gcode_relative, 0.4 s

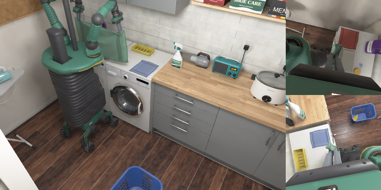R 317 -328 1294, 1 -27 -96, -100 -1 -1, 6. L 317 211 1291, 1 25 -97, 100 -1 1, 7. Base. Camera -1198 -1541 2205, 64 40 -66, 54 -84 1

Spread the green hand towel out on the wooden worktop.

T1 G91 G1 X-49.6 Y55.7 Z3.1 A0.0 B0.0 C0.0 S5.7
T2 G91 G1 X-49.0 Y58.0 Z2.5 A0.0 B0.0 C0.0 S8.1
